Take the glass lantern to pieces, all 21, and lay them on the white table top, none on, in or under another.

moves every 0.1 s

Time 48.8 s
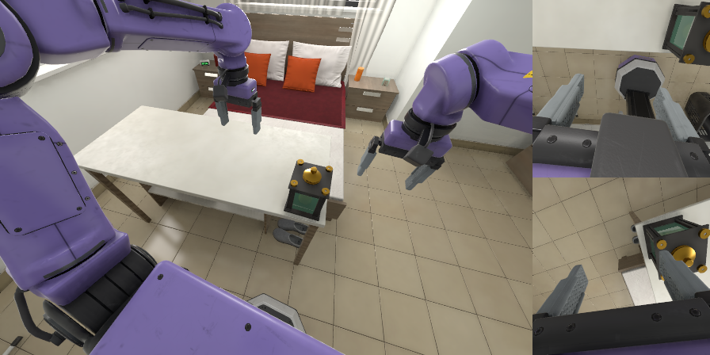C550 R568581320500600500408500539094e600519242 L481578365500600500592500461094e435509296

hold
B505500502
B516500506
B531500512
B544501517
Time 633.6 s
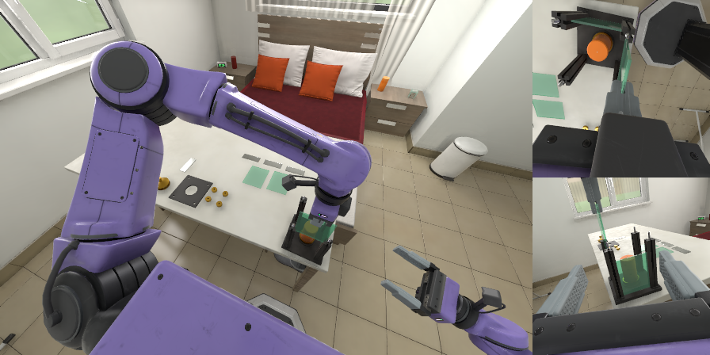C550 R580624283422496563563500578094e616591173 L533609305500600500459500409003e454529320

L500493501
L500493501
L500493501
L500492500
L500492500
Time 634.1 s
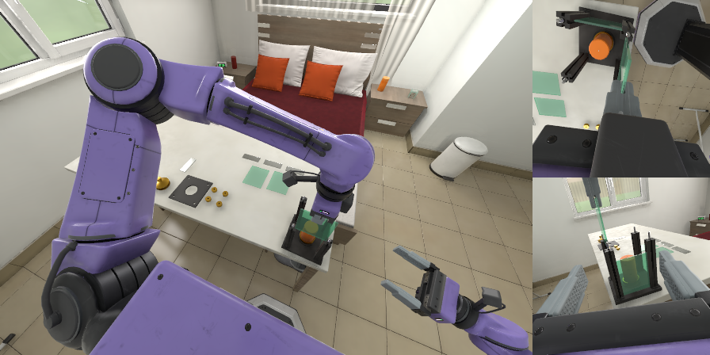C550 R580624283422497563563500578094e616591173 L533606305500600500459500409003e453528319

L500492500
L500494500
L500495500
hold
hold
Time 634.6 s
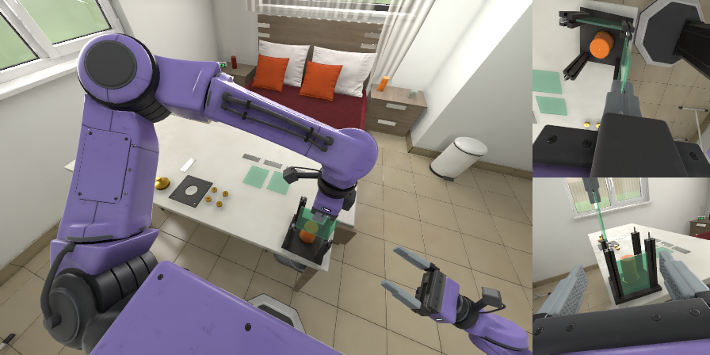C550 R580624283422496563563500578094e616591173 L533603305500600500459500409003e453527318

hold
L500494500e497501501
L498486501
L494476507501500499500
L488470515503500498500
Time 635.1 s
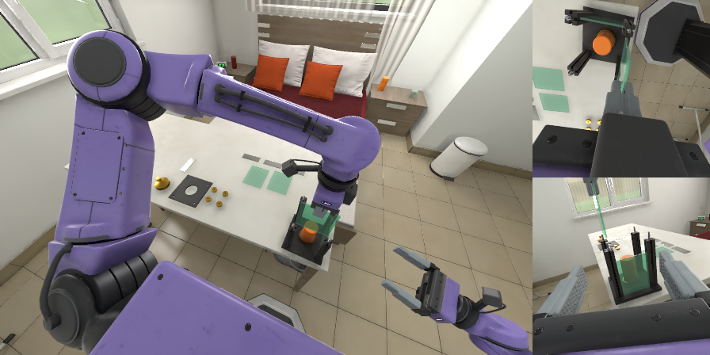C550 R580624283422496563563500578094e616591173 L532598307501600501459501409003e450526318

L480476527506499497500
L472487537508499497500e463502501
L467497544510499497500e458509504
L465501546510500496500
L465502546510500496500
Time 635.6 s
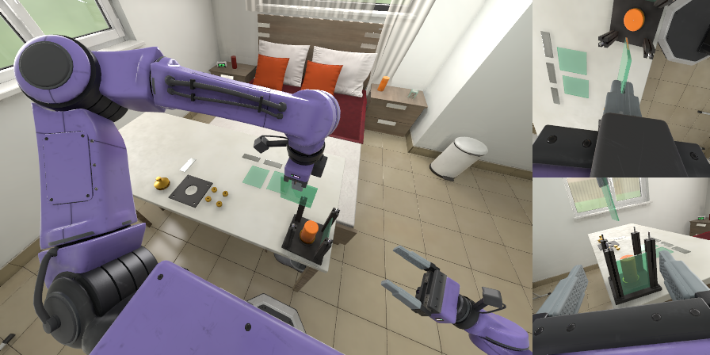C550 R580624283422497563563500578094e616591173 L520593322506599512460513409003e434527318

L465502545510499496500
L465502545510499497500
L465502546510499497500e459522499
L464501547510499496500
L464500547510499496500
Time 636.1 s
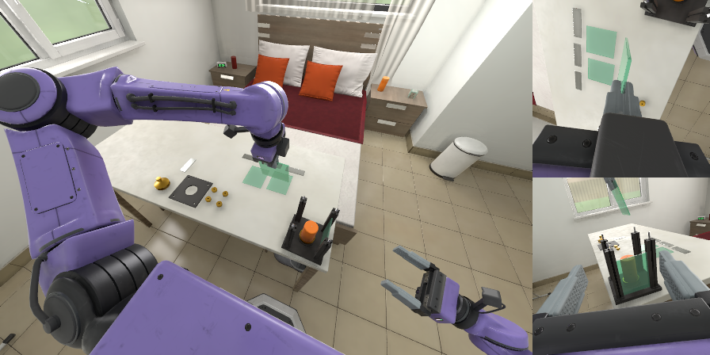C550 R580624283422497563563500578094e616591173 L503594345513595528463531412003e415536317

L464502546510499496500
L465506545510499497500
L467513543510499497500
L468520540509499497500
L469526537509500496500e474534491
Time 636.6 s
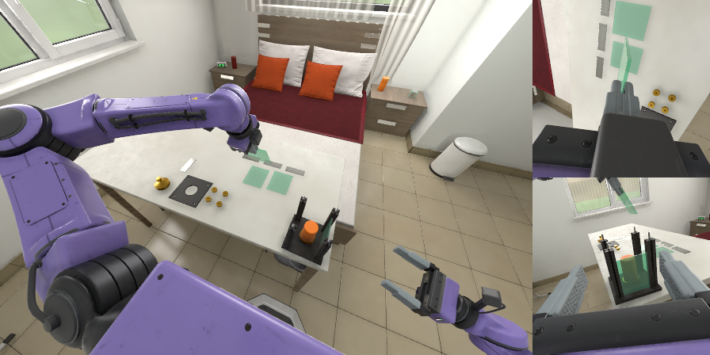C550 R580624283422497563563500578094e616591173 L489598363517590540466544417003e400548314

L470529535509500496500e476534490
L472532534508499497500e480531491
L473534533508499497500e483526490
L472534534508499497500
L470534536508500497500
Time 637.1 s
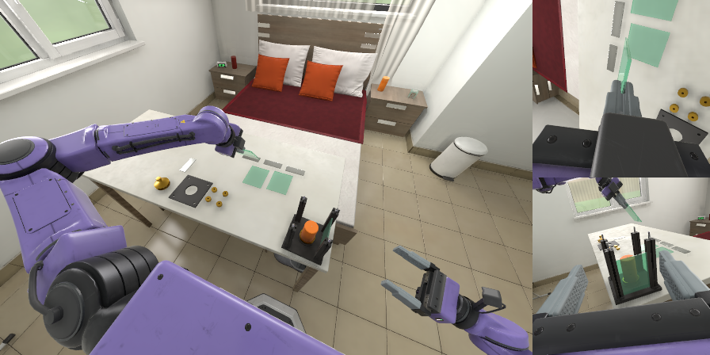C550 R580624283422497563563500578094e616591173 L475614380521583552469556423003e391561309

L470533536508500497500
L471533536509499497500
L473533536509499497500
L474533535508499497500
L476538531507500497500
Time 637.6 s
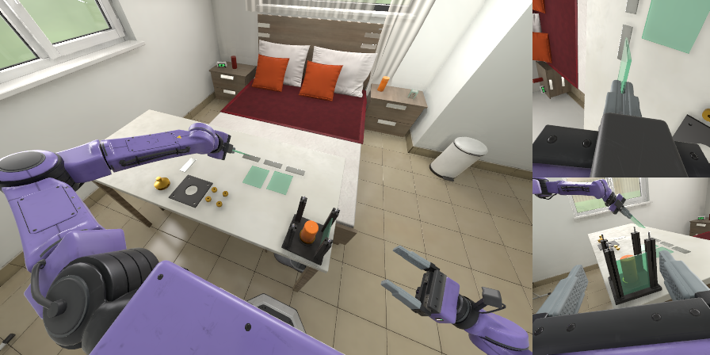C550 R580624283422497563563500578094e616591173 L463627395524575561473566430003e388567307

L478542525507500497500
L484546517
L491544509
L497536503
L499526500501500500500
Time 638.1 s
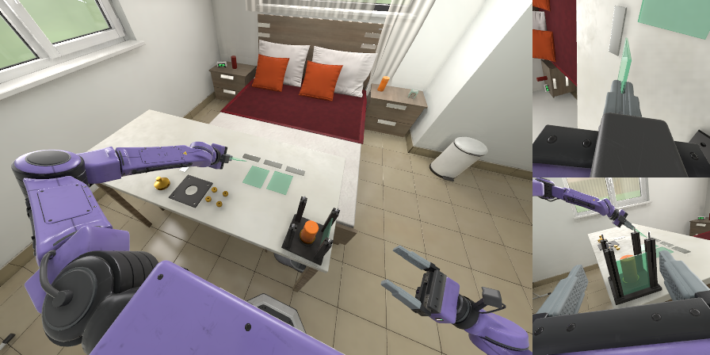C550 R580624283422497563563500578094e616591173 L457647402526571566475571434003e391570311

L500514499
L500506499
hold
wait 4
L500500499
L500501500
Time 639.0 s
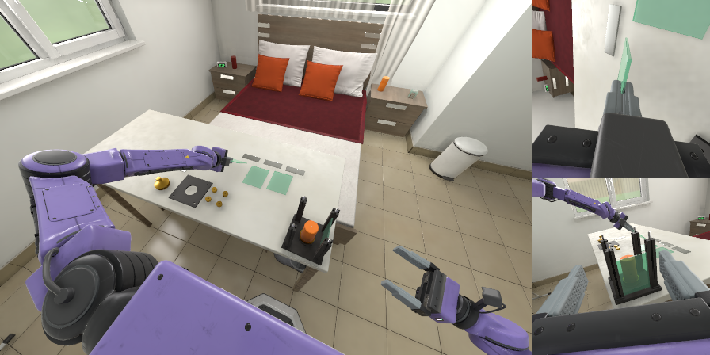C550 R580624283422497563563500578094e616591173 L457650402526570566475571434003e392571312

L500502500
L500502500
L500502500
L501502500
L501503500
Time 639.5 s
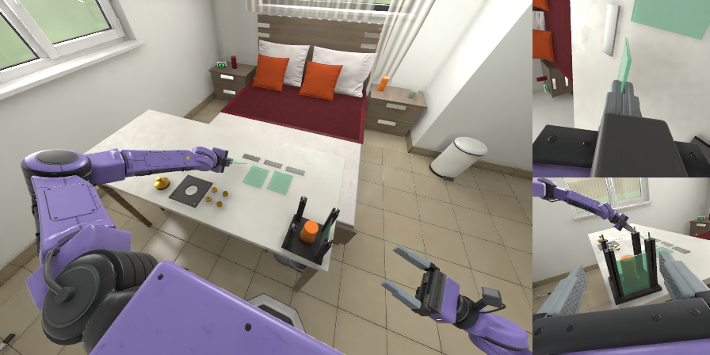C550 R580624283422497563563500578094e616591173 L457651402526571566475571434003e393571312

L501503500
L500503500
L500502500
L500502499
L500502499
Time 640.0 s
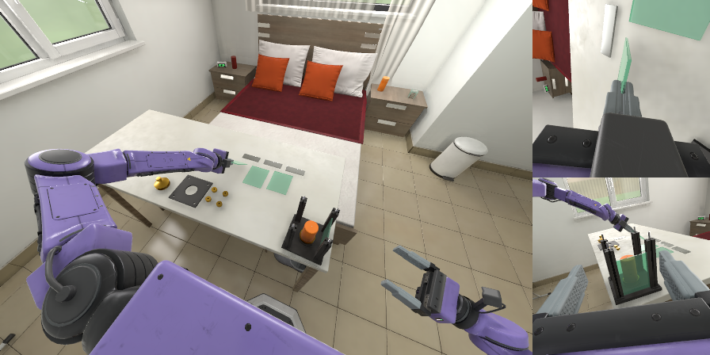C550 R580624283422497563563500578094e616591173 L457653402526570566475571434003e393571313

L499503499
L500503500
hold
L501501501
L501501500
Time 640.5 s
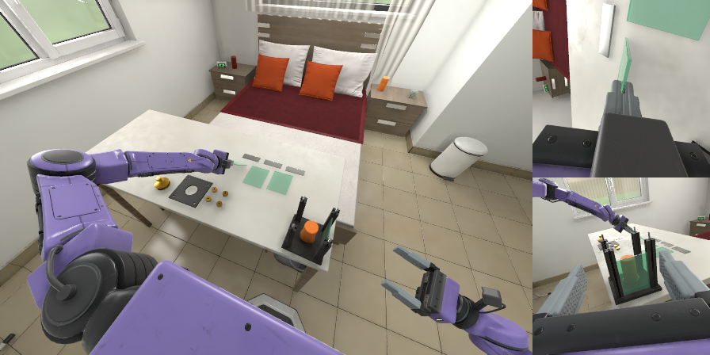C550 R580624283422497563563500578094e616591173 L457654402526570566475571434003e394571313

L500501500
L500499500
L500499500
hold
hold
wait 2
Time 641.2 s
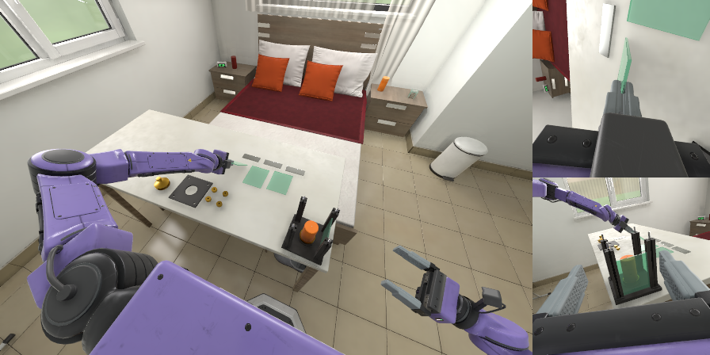C550 R580624283422497563563500578094e616591173 L457654402526570566475571434003e394571313

L500500500500500500515
L500500500500500500511
hold
hold
L500500500500500500512
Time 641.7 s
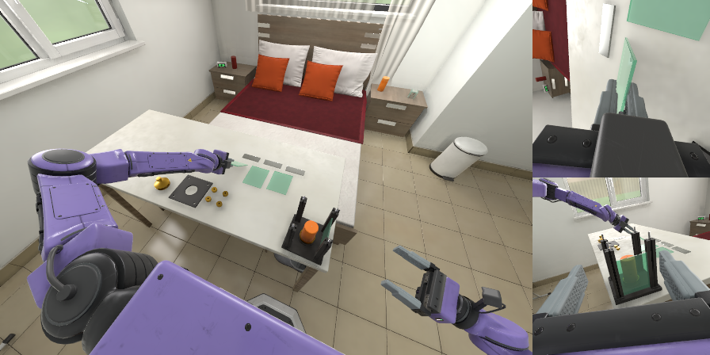C550 R580624283422497563563500578094e616591173 L457654402526571566475571434014e394571313

hold
hold
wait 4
L500500499
L500501498
L499503497
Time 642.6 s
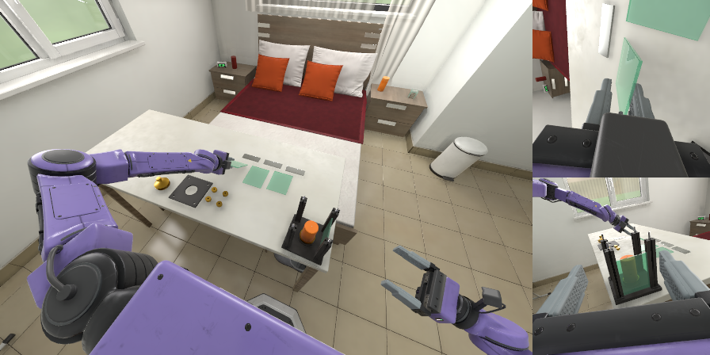C550 R580624283422497563563500578094e616591173 L457654402526571566475571434026e394571313

L499504497
L499505496
L499505495500500501500
L498506495
L498505496
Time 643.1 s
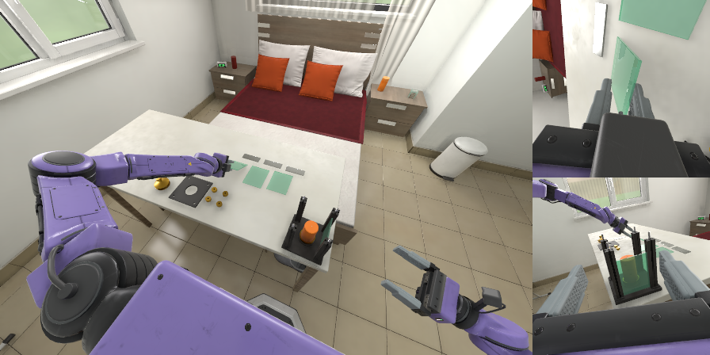C550 R580624283422497563563500578094e616591173 L457657400525571566474571434026e393572313

L499505497
L499505497
L499506497
L498506497
L498506498
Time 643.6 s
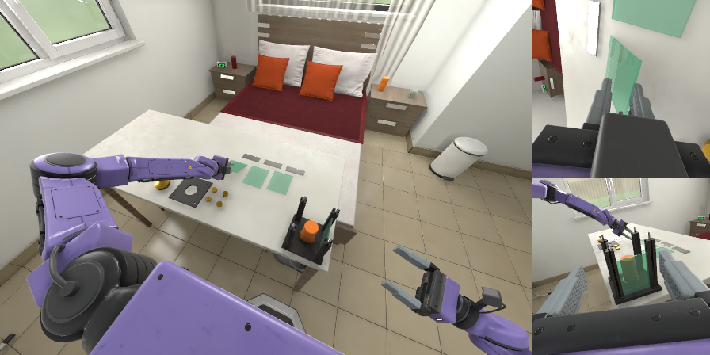C550 R580624283422497563563500578094e616591173 L456659399525571566474571434026e393573313

L498506498
L499506498
L499506498
L499506498
L499506498
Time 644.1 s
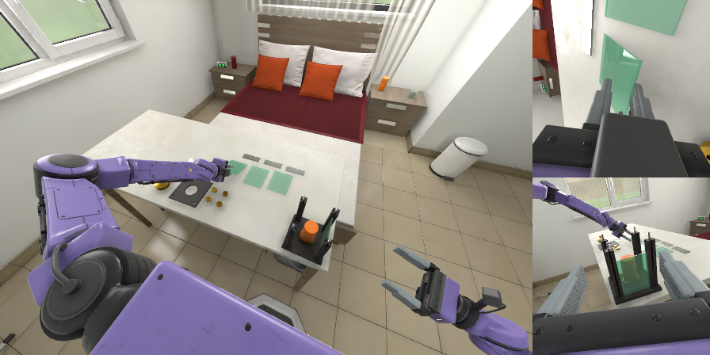C550 R580624283422497563563500578094e616591173 L456662398525571566474571434026e393574313

L499506498
L499506498
L499505498
L499506498
L499506498
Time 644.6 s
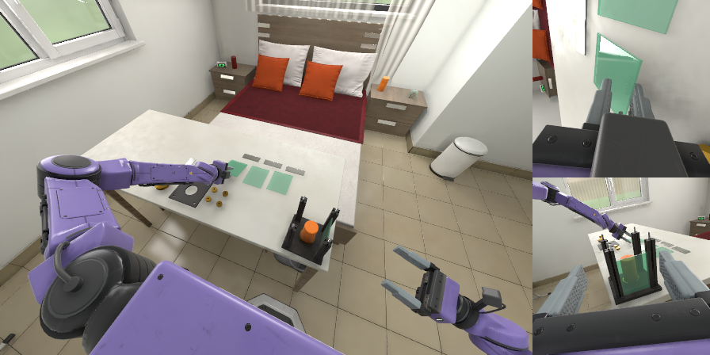C550 R580624283422497563563500578094e616591173 L455664397525571566474571434026e394575313

L500506498
L500505498
L500505498
hold
L500502499
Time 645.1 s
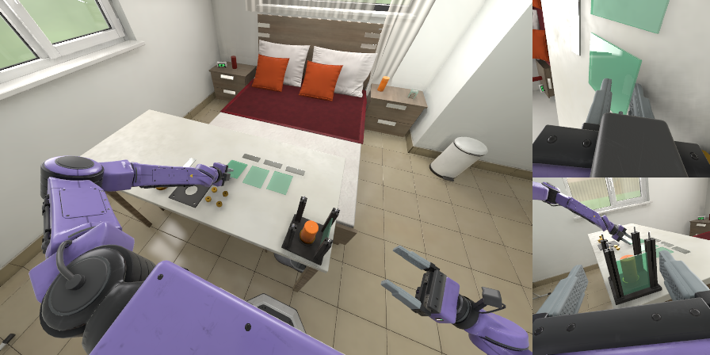C550 R580624283422497563563500578094e616591173 L455667396525571566474571434026e394576313

hold
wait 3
L500500499
L499500497
L499500495
L498500494
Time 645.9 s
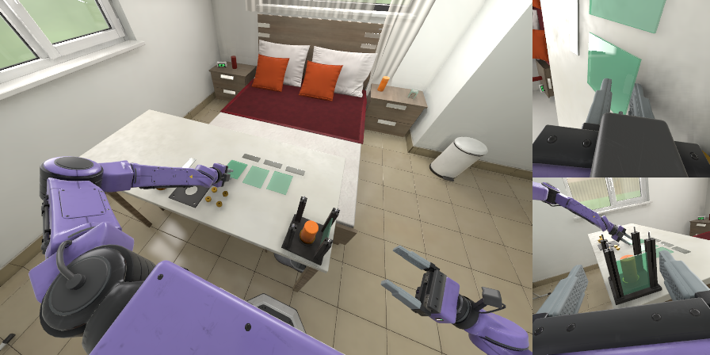C550 R580624283422497563563500578094e616591173 L455667395525571566474571434026e394576313

L497500494
L496500493
L496499492
L497499492
L497499493
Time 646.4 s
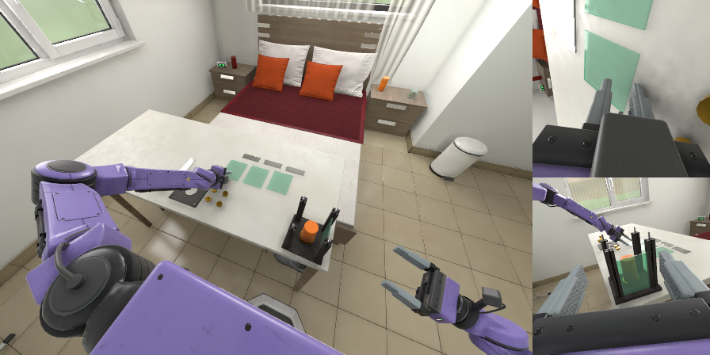C550 R580624283422497563563500578094e616591173 L453667392525571566474571434026e391576310

L498499494
L498499494
L498500494
L497500495
L498500496
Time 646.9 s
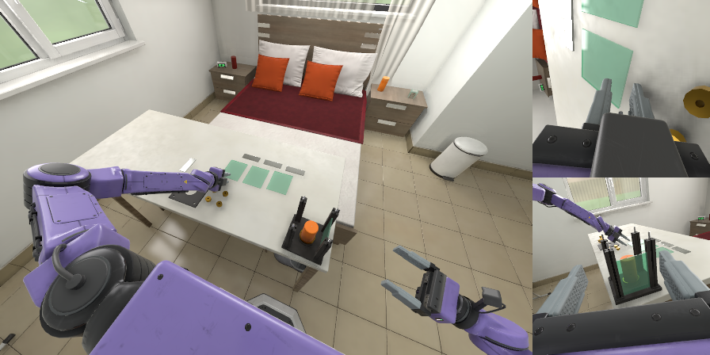C550 R580624283422497563563500578094e616591173 L452667389525571566474571434026e389576308

L499500497
hold
hold
hold
L500493500
L500485499
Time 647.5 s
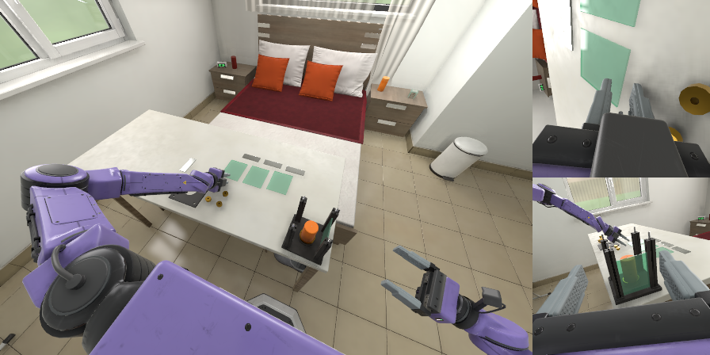C550 R580624283422497563563500578094e616591173 L452666389525571566474571434026e389576307

L501470498499499500500
L505460496498498499500
L514456490496493498500
L525460484493488497500
L533467479491484497500
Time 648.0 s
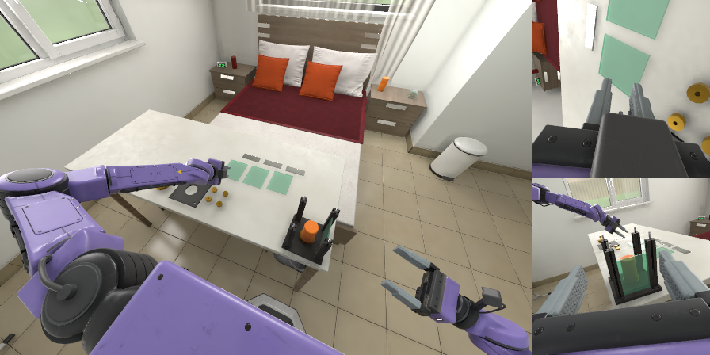C550 R580624283422496563563500578094e616591173 L456650386522573565481568429026e385574303

L538471477490482496500
L539475475489482496500
L538476474489481496500
L538476474489481496500
L539476474490481496500e530483528
